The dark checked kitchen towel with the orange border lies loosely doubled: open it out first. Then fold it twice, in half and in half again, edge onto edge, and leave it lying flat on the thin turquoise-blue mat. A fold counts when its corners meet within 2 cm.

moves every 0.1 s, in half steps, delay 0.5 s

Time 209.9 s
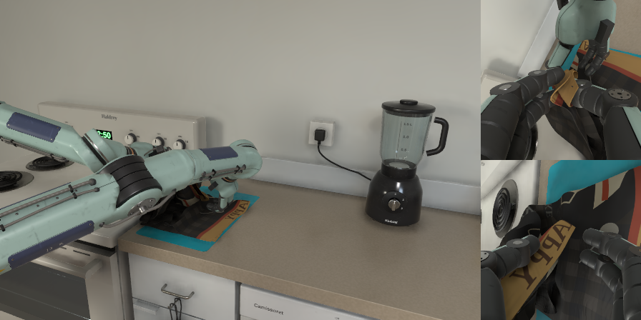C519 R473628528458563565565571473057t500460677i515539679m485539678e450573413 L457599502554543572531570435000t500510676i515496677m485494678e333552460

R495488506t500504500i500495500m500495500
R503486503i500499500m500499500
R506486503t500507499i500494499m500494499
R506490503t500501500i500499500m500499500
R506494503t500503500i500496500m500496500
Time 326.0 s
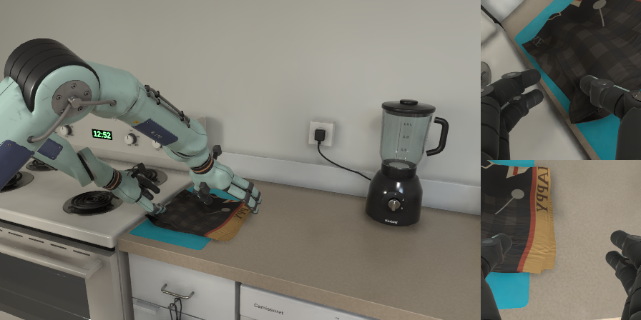C519 R495617490536578550589487456129t500423676i515575678m485575678e435522385 L436627520549562562553535423050t500537676i515465678m485464678e335538445

hold
hold
hold
L501502501
hold
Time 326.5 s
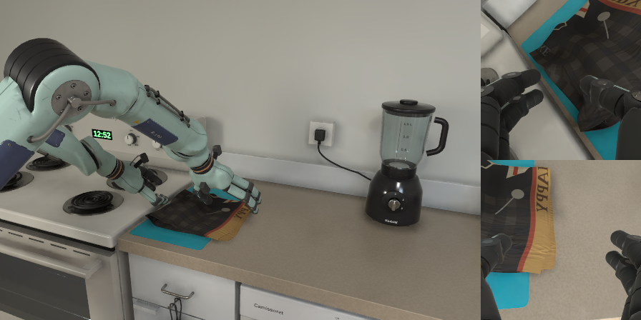C519 R495617490536578550589487456129t500423676i515575678m485575678e435522385 L438624522549562562553535423050t500537676i515465678m485464678e335538447

L503500503
L503502503
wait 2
R494496516 L495506490503502497500e507480469
R484488529499498501500 L488508481504502496500e512470448
R479484535497498503500 L482510475505502494500
R478484536499498504500 L480512477504504493500
R477482541499498504500 L482516475504504493500
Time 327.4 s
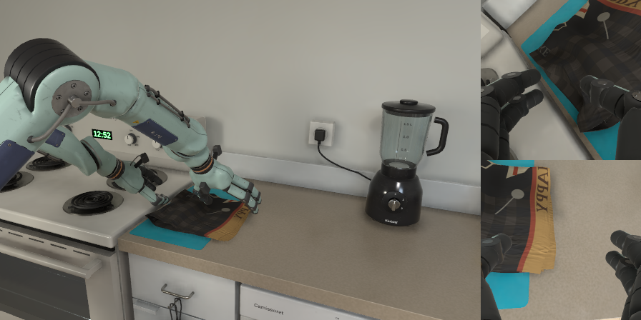C519 R495617490536578550589487456129t500423676i515575678m485575678e435522385 L438624522549562562553535423050t500537676i515465678m485464678e335538447

R474480544499498504500 L480514474507504493500
R469474553499496504500 L477514463508506491500
R465472560497496506500 L472516456509506487500
R459468566497496506500 L471518455509506487500
R459470566497496506500 L472518456511506488500
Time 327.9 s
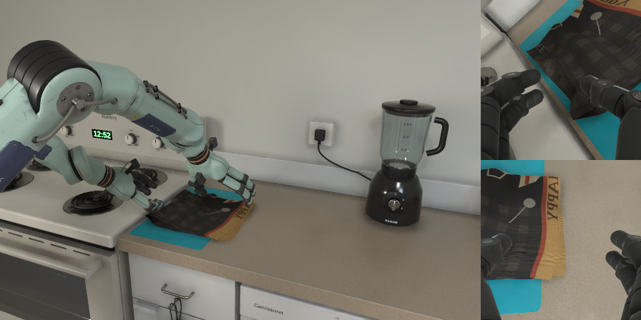C519 R490612498534580550590489458129t500423676i515575678m485575678e435523389 L434626516554556563553536423050t500537676i515465678m485464678e334533441

R466472558497496506500 L475516459509506490500
R471478547 L478516464507504490500
R484488529500498503500 L486510482504502493500
hold
R503502503500500500500 L501504501
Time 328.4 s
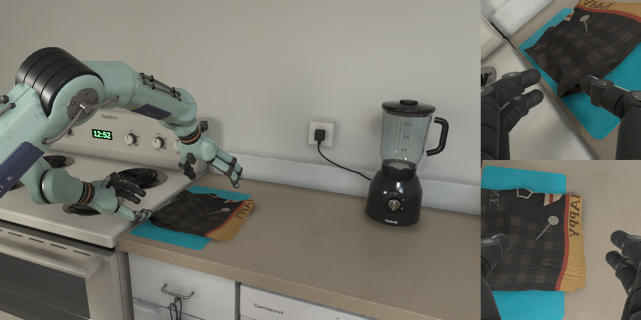C519 R480604513528582550592492461129t500423676i515575678m485575678e432527398 L427628505562545565553537424050t500537676i515465678m485464678e327531448

R501504501
hold
hold
L514490523496498507500
L526478545492496512500
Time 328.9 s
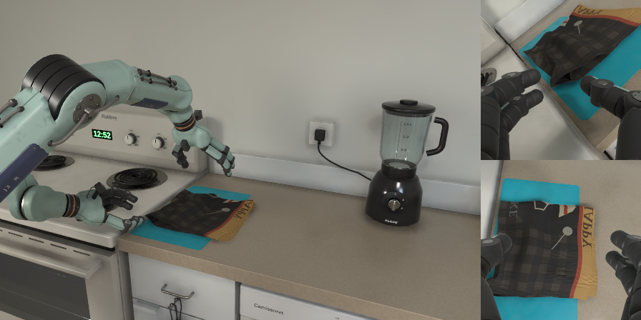C519 R477600519525583549592494462129t500423676i515575678m485575678e431529403 L424630499565539565553537424050t500537676i515465678m485464678e326532450

L537468566488492513500
L538472575485492516500
L536480565488494513500e527502470
L529494551492496509500
L522504544493496507500
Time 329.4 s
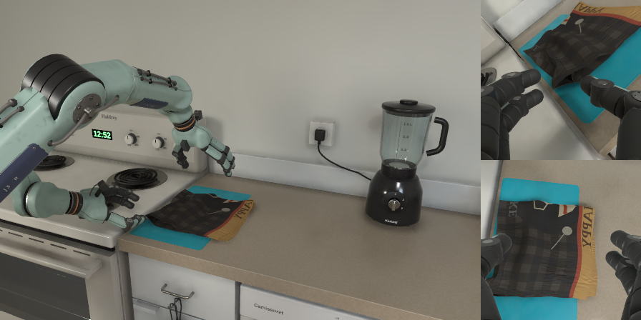C519 R476600519525583549592494462129t500423676i515575678m485575678e431529403 L425628502564542565553538424050t500537676i515465678m485464678e326532449

L521506546495496506500e544520464
L522504541497496506500e538522470
L520506534497498506500e520522496
L516508533496498504500e499520528
Re505496488 L514510535496498504500e488522546
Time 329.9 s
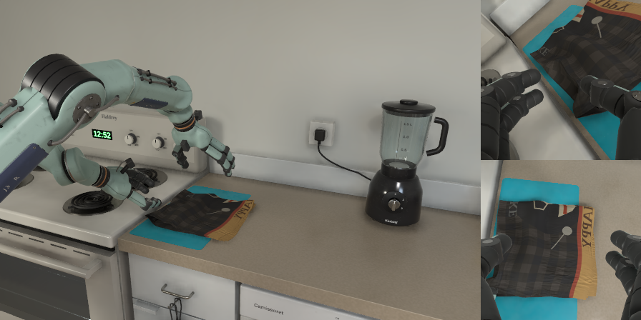C519 R476600519526583549592494462129t500423676i515575678m485575678e431529403 L434624518555555563553536423050t500537676i515465678m485464678e332532443

L516508533496498504500e487526547
L514514529497498503500
L510526522
L502534515499500501500
L496528510
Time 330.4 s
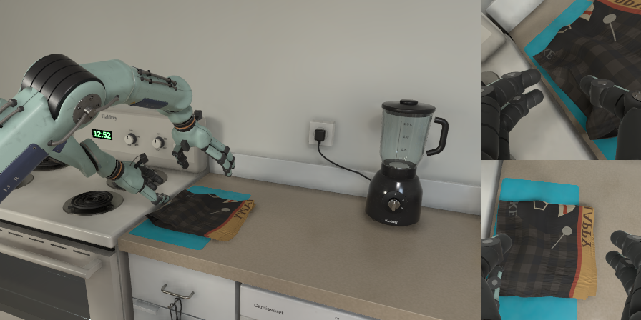C519 R476600519525583549592494462129t500423676i515575678m485575678e431529403 L438625528550560562553535423050t500537676i515465678m485464678e338541445

L489524509
L486520509
L486520509
L486520509
L489522506
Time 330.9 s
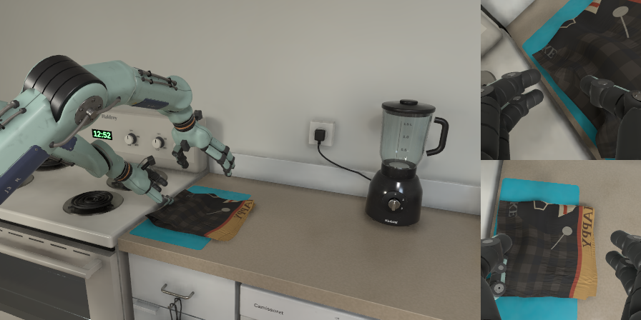C519 R476600519525583549592494462129t500423676i515575678m485575678e432529403 L440630533548562562553535423050t500537676i515465678m485464678e338547451

L495520506
L499516504
hold
hold
hold
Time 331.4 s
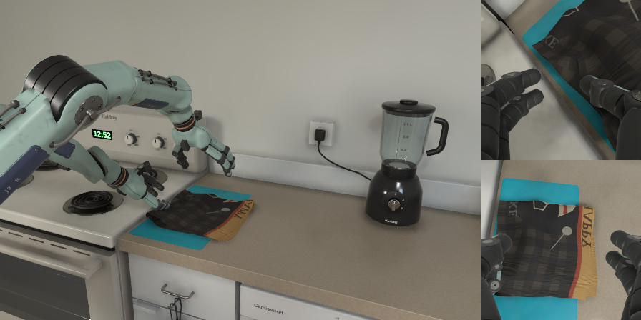C519 R476600519525583549592494462129t500423676i515575678m485575678e432529403 L436635534549562562553535423050t500537676i515465678m485464678e339547450

L503506503t500500501
hold
hold
hold
L502504504
Lt500502500
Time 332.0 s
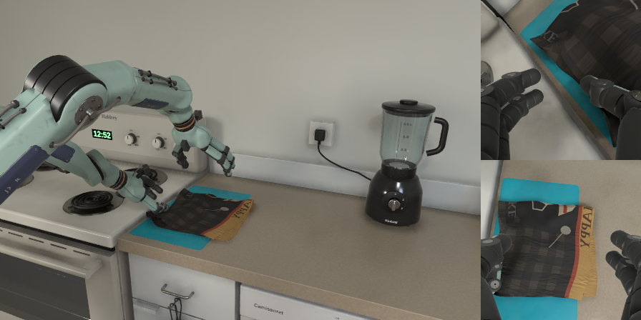C519 R476600519525583549592494462129t500423676i515575678m485575678e432529403 L435636534549562562553535423050t500537676i515465678m485464678e340548450

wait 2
L502492504
L503478503
L501462501
L498454496
L496458480501502499500t500499500
L494466465504502496500
L492474458505502494500
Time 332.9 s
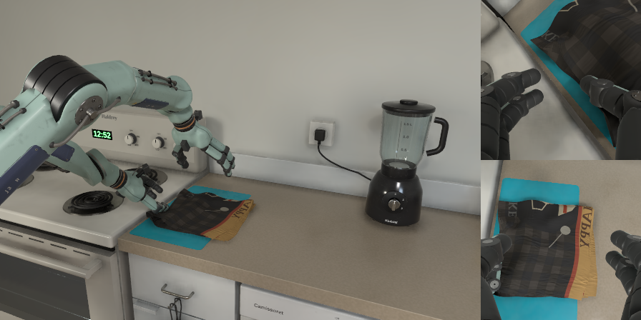C519 R476600519525583549592494462129t500423676i515575678m485575678e432529403 L435635534549562562553535423050t500537677i515465678m485464678e339548450

L491486462504502496500
L489498471503502497500
L490504475503502497500
L494502473504502496500
L497500470504502496500
